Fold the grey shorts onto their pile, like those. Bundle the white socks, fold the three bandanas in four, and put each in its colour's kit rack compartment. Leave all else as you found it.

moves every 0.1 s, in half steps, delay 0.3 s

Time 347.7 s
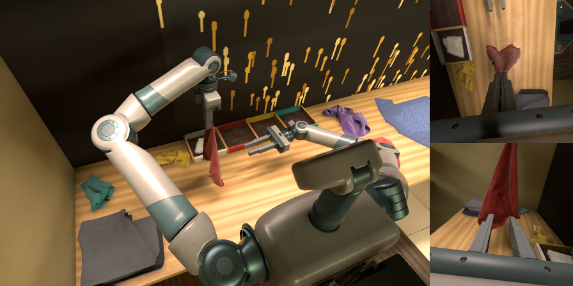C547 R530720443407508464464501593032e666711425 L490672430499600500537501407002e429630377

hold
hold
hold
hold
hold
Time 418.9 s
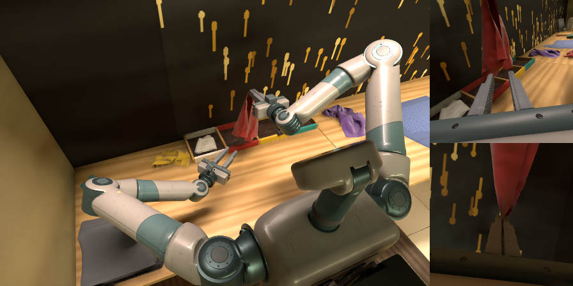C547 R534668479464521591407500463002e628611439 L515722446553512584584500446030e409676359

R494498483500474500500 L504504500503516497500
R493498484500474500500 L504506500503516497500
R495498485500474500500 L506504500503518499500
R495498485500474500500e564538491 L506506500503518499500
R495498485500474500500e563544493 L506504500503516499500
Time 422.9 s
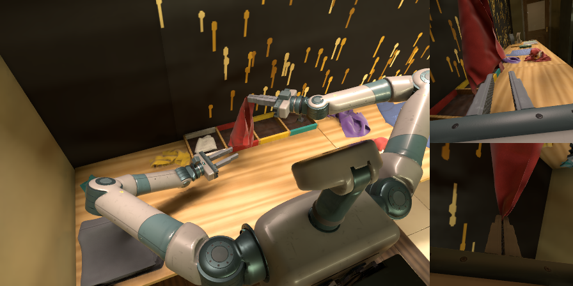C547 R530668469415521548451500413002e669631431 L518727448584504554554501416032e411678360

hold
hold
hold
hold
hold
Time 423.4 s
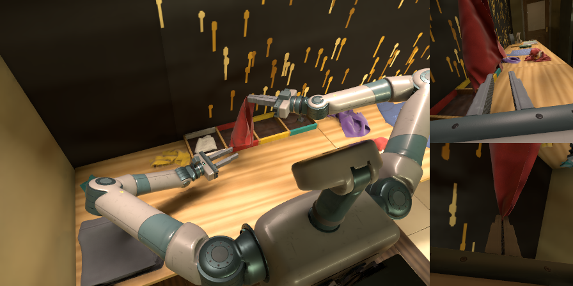C547 R530668469415521548451500413002e669631431 L518727448584504554554501416032e411678360

hold
hold
hold
hold
hold
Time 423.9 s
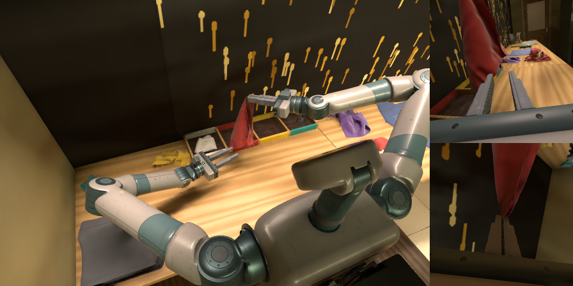C547 R530668469415521548451500413002e669631431 L518727448584504554554501416032e411678360

hold
hold
hold
hold
hold
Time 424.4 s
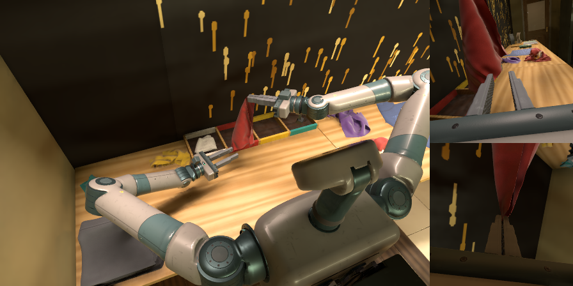C547 R530668469415521548451500413002e669631431 L518727448584504554554501416032e411678360

L501498496501500498500
R499494497 L504498491501496496500
R499488497 L508498486504492495500
R499480497 L513498479506486491500
R500474496 L517496474509482488500
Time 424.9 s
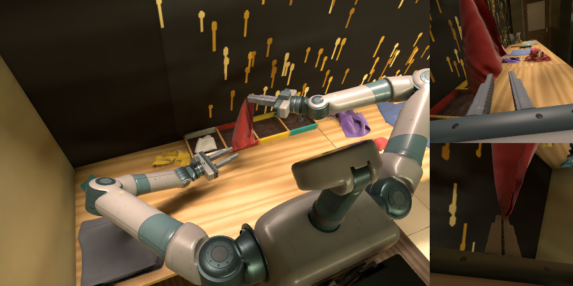C547 R530668469415521548451500413002e669631431 L518727448584504554554501416032e411679360

R500470496 L522494477512476486500
R500470496 L527492481516472483500
R499472497 L530490489516470483500
R501476498 L535490494516470483500
R501482498 L534490501515472484500
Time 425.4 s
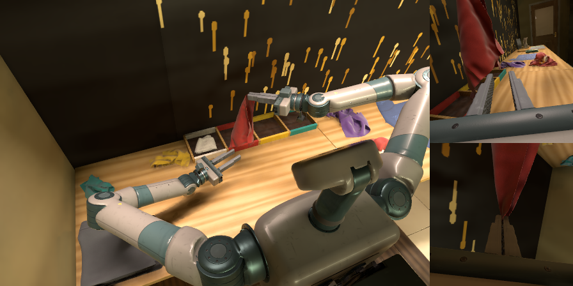C547 R530665469415521548451500413002e670629430 L521727445579497561561501421032e410692353

R501488498 L536490508512474486500
L536486517509482488500
L539484526505488493500
L542482541
L545482550
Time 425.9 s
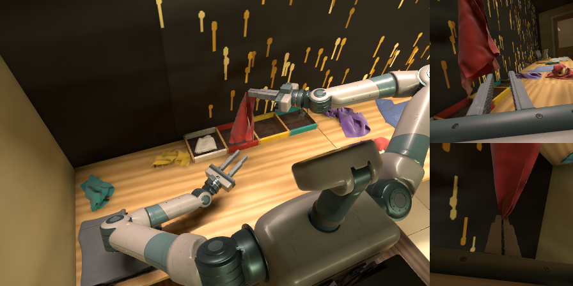C547 R530661469415521548451500413002e670625429 L527725444565483574575500434032e417714346

L546482557
L543482560
L537484554
L528488543e530492544
L517492528
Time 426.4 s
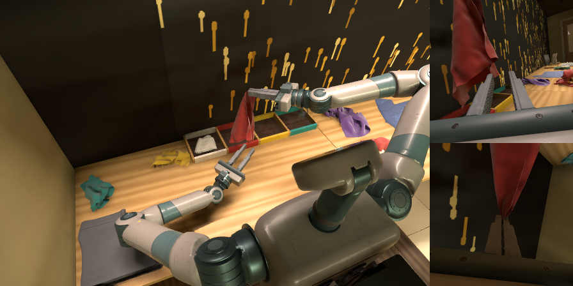C547 R530661469415521548451500413002e670625429 L536722452561479577578499438032e425720354

hold
hold
hold
hold
hold
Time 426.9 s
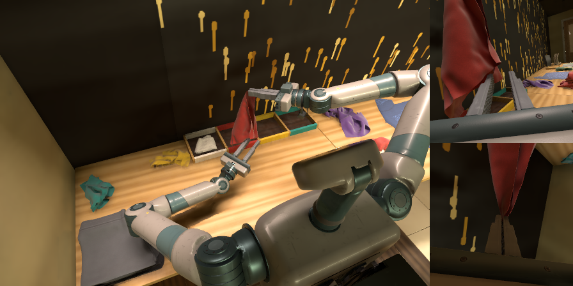C547 R530661469415521548451500413002e670625429 L541721461561479577578499438032e431719362

hold
R498496495
hold
hold
hold
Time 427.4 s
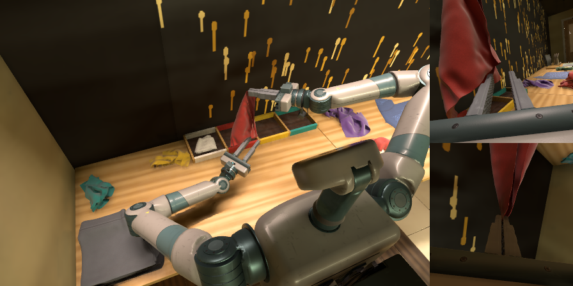C547 R530661469415521548451500413002e670625429 L541721461561479577578499438032e431719362

hold
R499498497
hold
hold
hold
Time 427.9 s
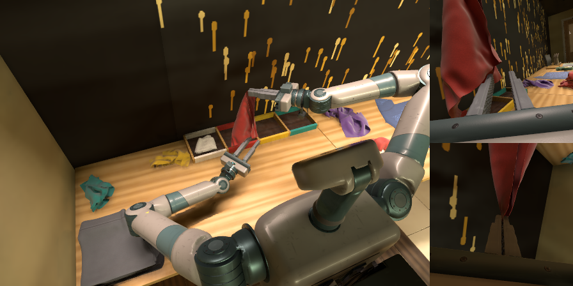C547 R530661468415521548451500413002e670625429 L541721461561479577578499438032e431719362

hold
hold
hold
hold
hold
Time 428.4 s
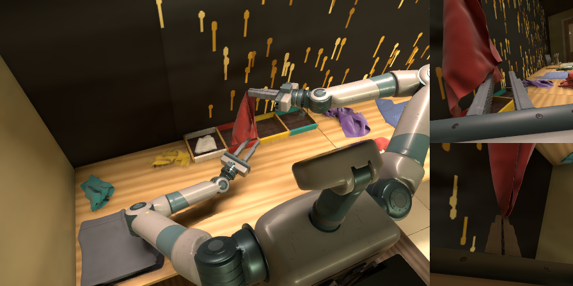C547 R530661469415521548451500413002e670625429 L541721461561479577578499438032e431719362

L496498494500502500500
L492498493500504500500
L487500490502508501500
L484500487502510501500
L480502485502512501500
L478502485500514500500
L480504485500514500500
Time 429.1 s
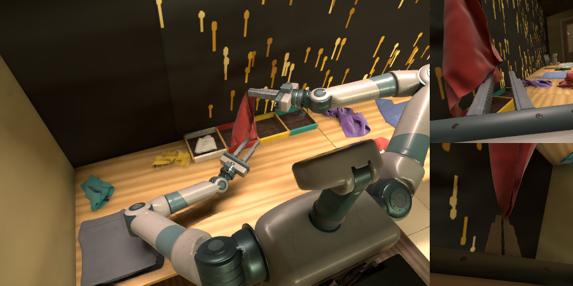C547 R530661469415521548451500413002e670625429 L540721460562479576577499436032e430719361

L480504485500514500504
L484502487500512500500
L487500488
L493498491500506500500
hold
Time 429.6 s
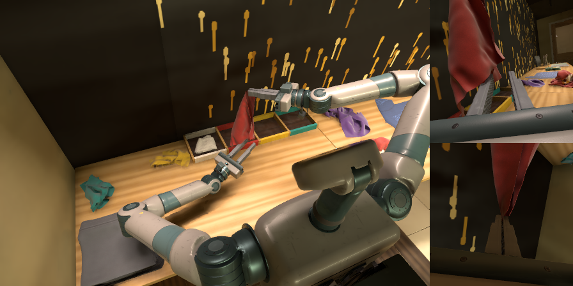C547 R530661469415521548451500413002e670625429 L536722458568479570572500430032e426715360

hold
hold
hold
hold
hold
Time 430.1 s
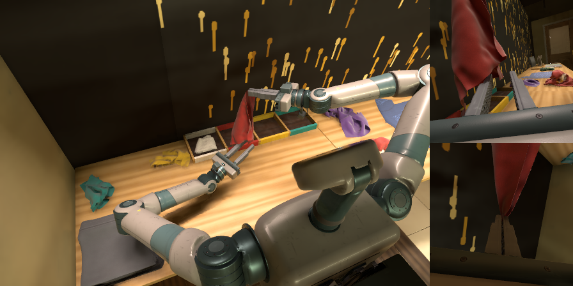C547 R530661469415521548451500413002e670625429 L535722457571479567568500427036e424711360

hold
hold
hold
hold
hold
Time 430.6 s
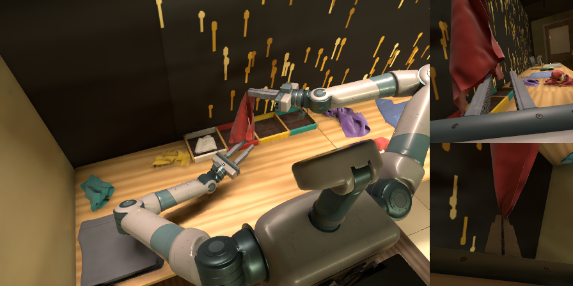C547 R530661469415521548451500413002e670625429 L535722457571479567568500427036e424711360

hold
hold
hold
hold
hold
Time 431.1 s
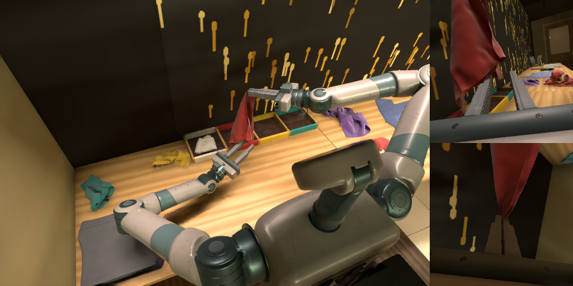C547 R530661469415521548451500413002e670625429 L535722457571479567568500427036e424711360

hold
hold
hold
hold
hold
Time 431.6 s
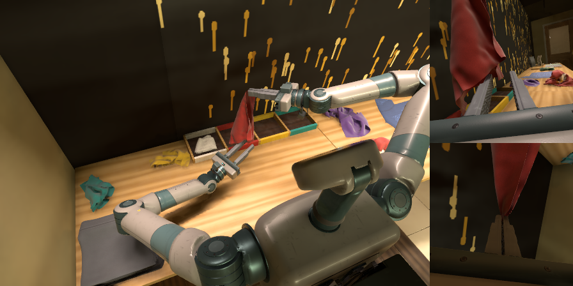C547 R530661469415521548451500413002e670625429 L535722457571479567568500427036e424711360

hold
hold
hold
hold
hold
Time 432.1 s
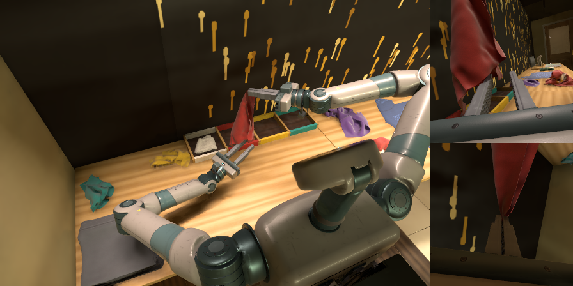C547 R530661469415521548451500413002e670625429 L535722457571479567568500427036e424711360

hold
L500496500
L500494504
L503490510
L504488512
L504490512
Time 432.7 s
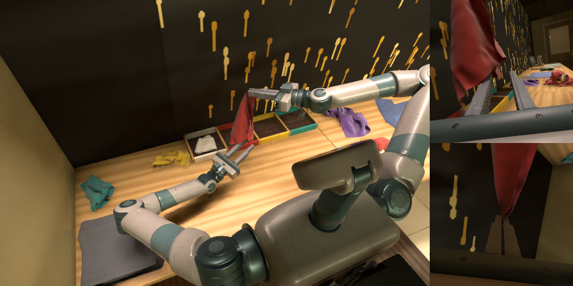C547 R530661469415521548451500413002e670625429 L535722457571479567568500427036e424711360

L503492510
hold
L502496501
hold
hold
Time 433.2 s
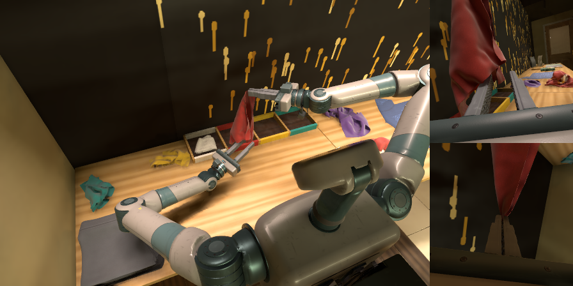C547 R530661469415521548451500413002e670625429 L535721459571479567568500427036e424710362

hold
hold
hold
hold
hold
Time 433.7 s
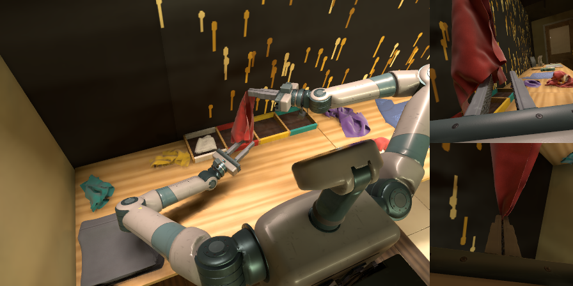C547 R530661469415521548451500413002e670625429 L536721460571479567568500427036e425710362

hold
hold
hold
hold
hold
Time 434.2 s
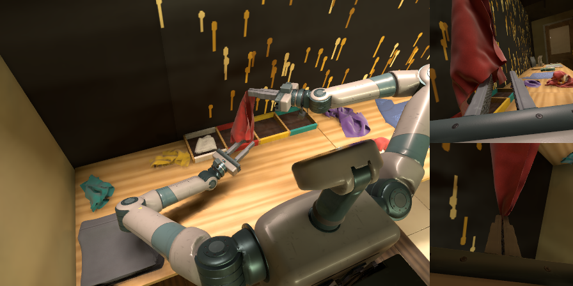C547 R530661469415521548451500413002e670625429 L536721460571479567568500427036e425710362

hold
hold
hold
hold
hold
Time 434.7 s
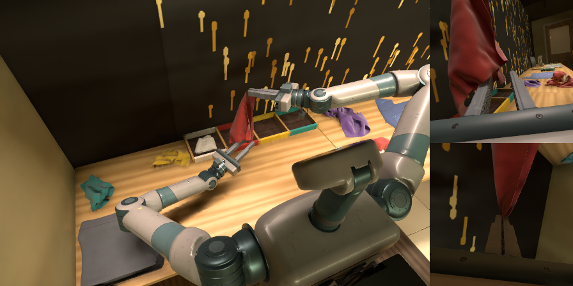C547 R530661469415521548451500413002e670625429 L536721460571479567568500427036e425710362

hold
L499498497500500500464
hold
hold
hold
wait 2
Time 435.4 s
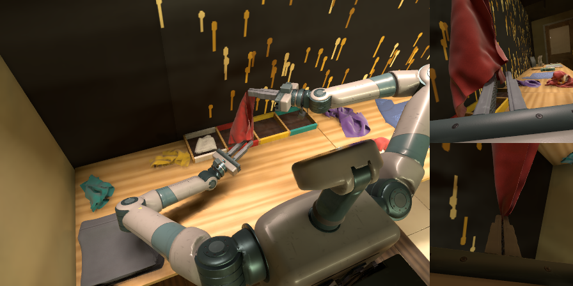C547 R530661469415521548451500413002e670625429 L536721460571479567568500427003e425710362

hold
hold
hold
hold
hold
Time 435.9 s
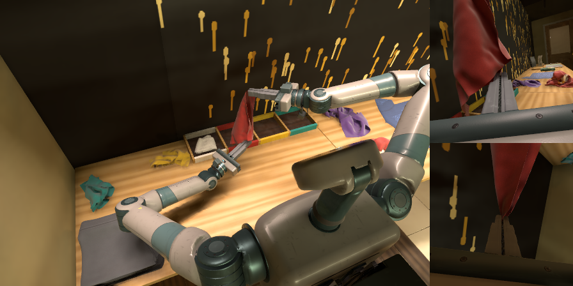C547 R530661469415521548451500413002e670625429 L536721460571479567568500427002e425710362

hold
R499500493499506497500 L495496491499500504500
R501500492495512496500 L486496486497502507500
R501504486490520492500 L475496477493502512500
R504504484487528488500e454444501 L464496471489504517500
R504510478484534485500e438438505 L458494466487504523500
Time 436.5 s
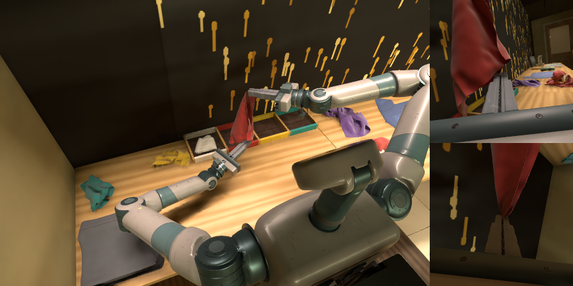C547 R530661468416522549450500414002e669625429 L535721459571480567568500427002e425710362

R506512479483540483500e422428505 L452492464485506526500
R507516477482542480500 L453492462482506529500e446434463
R508516475482542480500 L454490460482506529500e449424467
R508518475482544480500 L457490457482506529500
R508518475481544482500 L461490457482508529500
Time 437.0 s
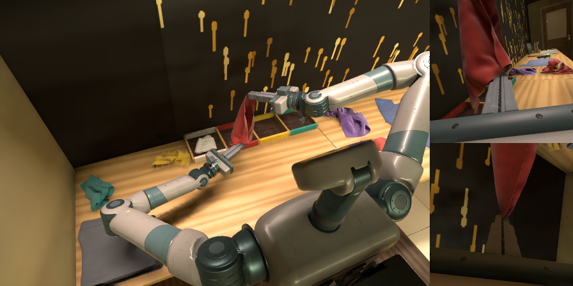C547 R531663466429533562433497425002e661615429 L528720454575495566566503425002e416704356

R510518476481544484500 L463490459482508529500
R510518474480544486500 L463490464482508529500
R512518475477544487500 L463490464482506529500
R512520475476544490500 L463490464482506529500
R512522475475544492500 L462488465481506531500
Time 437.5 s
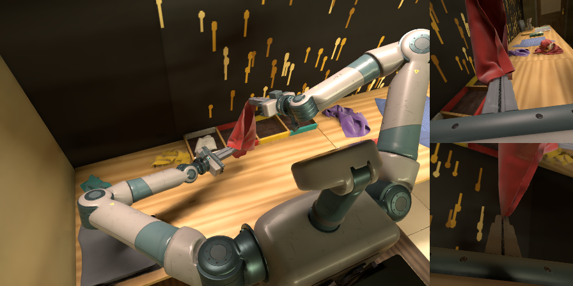C547 R532667461454549574415498448002e640598428 L519719447576518562562506422002e407683352

R510520474474542494500 L462488465481506531500
R510522476474542494500 L463486468483506532500
R510522476474542494500e430482487 L463486468484506530500
R510524476474544494500 L467486470482506529500
R510524474474544496500 L469486470482506529500
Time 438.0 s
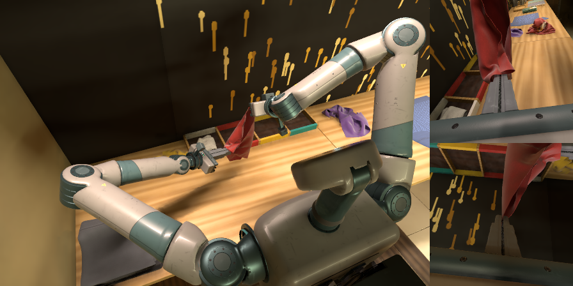C547 R534671457479563575403497475002e622588424 L511717440573539556558509419002e405653353

R510524474475544498500 L471484469481506531500
R510524474474542500500 L473484470481506531500
R512526477475542503500 L475484471481506531500
R512526477476542506500 L475484471482506529500
R512526477475542507500 L475484471482506529500
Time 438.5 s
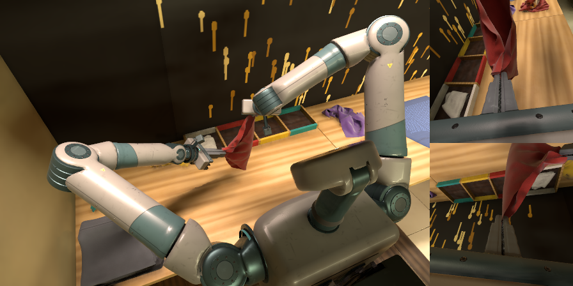C547 R535676452502576565400498505002e610585422 L504714434565559548553510416002e410630352

R512526477477544510500e487518516 L475484471482506529500e533440498
R512526477475544509500e491520518 L476482473482506529500e529450499
R512528477475544509500e493522519 L478482474484506530500e523462501
R512528477475542509500 L480482475484506530500e518474503
R510528476477542510500 L483480474484506530500e517482507
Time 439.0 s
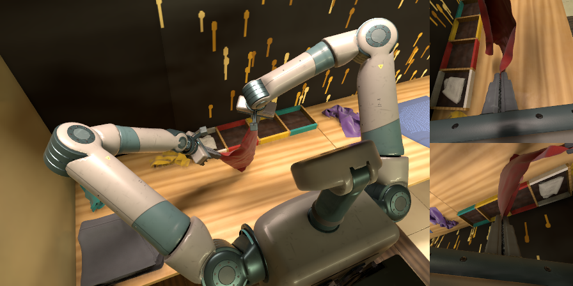C547 R537681448515586549406497534002e605588424 L499712429554576537547509412002e417613351

R512528477478542513500 L484480474482506529500e515486510
R511528478479542515500 L486478477482506529500e517490516
R512528477482544519500 L487478480482506529500e518494520
R512528477483544521500 L489478480482506529500e518496525
R510528476485544522500 L489478478482504529500e523496529
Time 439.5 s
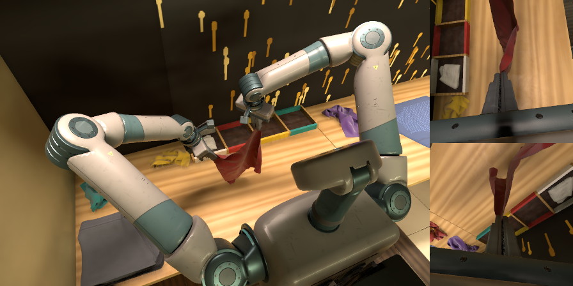C547 R539688443520594527421499562002e605593429 L495708424537590524542507409002e422606351

R510528476485542522500 L491478479482506529500e532486532
R510530476483542521500 L491476479482506529500e545476533
R510530476485542522500 L493476480482506529500e553468534
R509528478485540520500 L495476481484506528500
R510524480486538518500 L496478483485504526500
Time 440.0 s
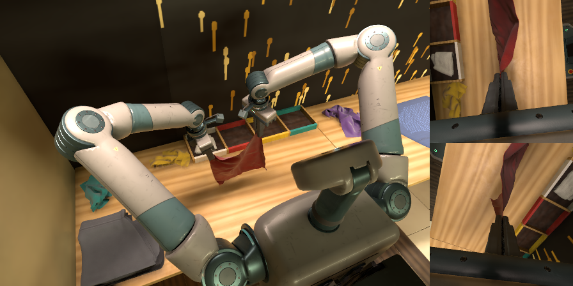C547 R541693439512599512443497582002e613597432 L492704420519598512537504407002e427603355

R509520482488530514500 L497482486487504521500
R506516485491524512500 L498486488489504517500
R504510491 L499490493
hold
L500498496499500502500
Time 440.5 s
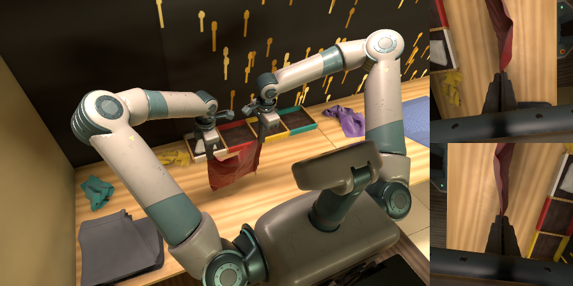C547 R542698436502600502463499593002e620600434 L491700417504600502534501406002e435598359

R500498496
hold
L501498498
hold
hold
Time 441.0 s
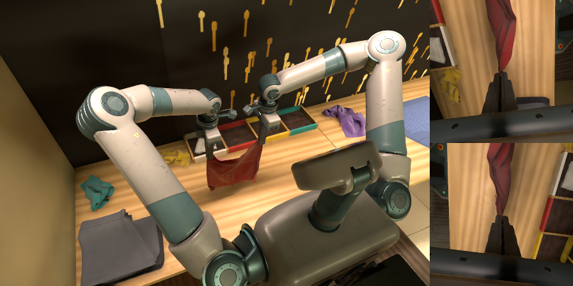C547 R543699435500600500467500594002e622602435 L491700417500600500533500406002e438596360

R503500499
hold
hold
hold
hold
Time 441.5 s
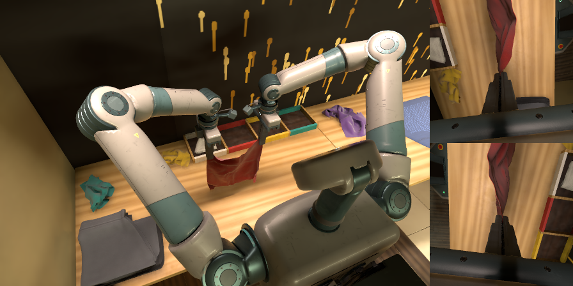C547 R543699435500600500467500594002e622602435 L491700417500600500533500406002e438596360

hold
hold
hold
hold
hold
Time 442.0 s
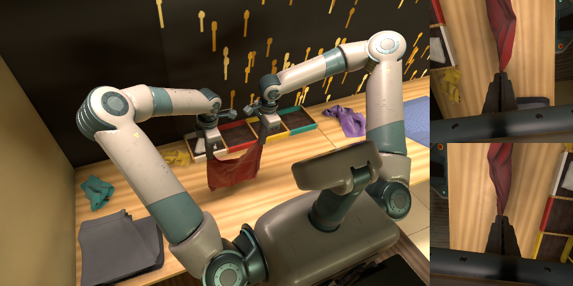C547 R543700435500600500467500594002e622602435 L491700417500600500533500406002e438596360

hold
hold
hold
hold
hold
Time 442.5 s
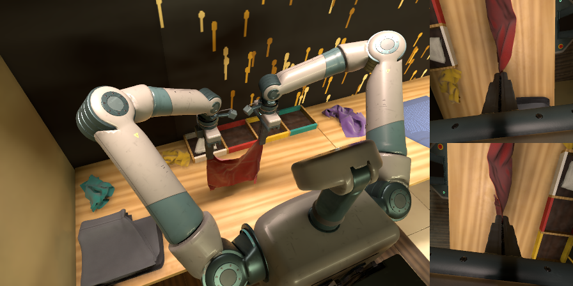C547 R543700435500600500467500594002e622602435 L491700417500600500533500406002e438596360

hold
hold
hold
hold
hold
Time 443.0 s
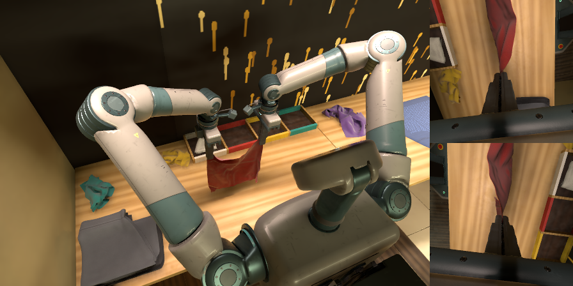C547 R543700435500600500467500594002e622602435 L491700417500600500533500406002e438596360

hold
B500498500
B500489500
B500474500
B500458500
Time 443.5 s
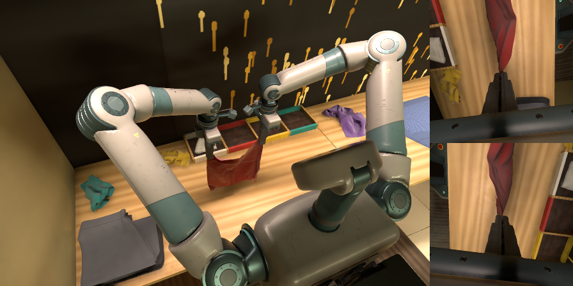C547 R543700435500600500467500594002e622602435 L491700417500600500533500406002e438596360

B500448500
B500445499
B500451499
B500463500
B500481500
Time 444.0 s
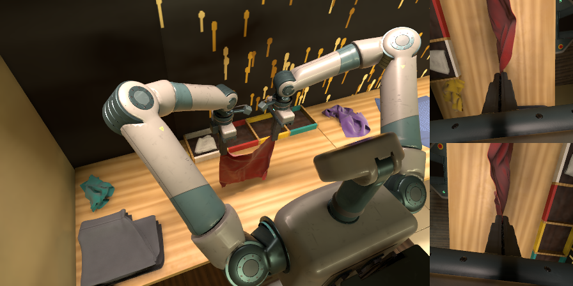C547 R559700442500600500467500594002e637602440 L507700424500600500533500406002e452596366

hold
hold
hold
hold
hold
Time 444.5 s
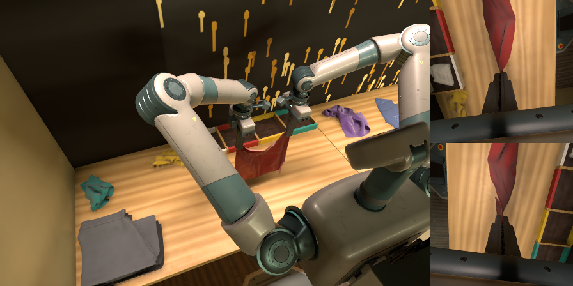C547 R570699446500600500467500594002e650602446 L518700428500600500533500406002e465596371

hold
hold
hold
hold
hold
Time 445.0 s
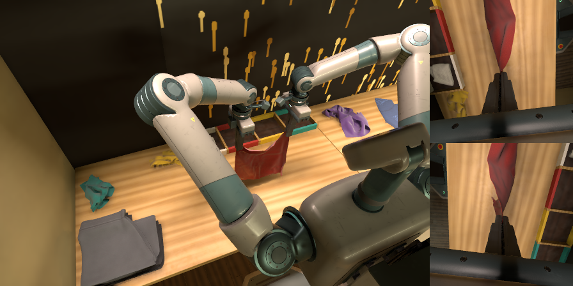C547 R572700447500600500467500595002e651602446 L520700429500600500533500406002e466596372

hold
hold
hold
hold
R503502499 L499502497
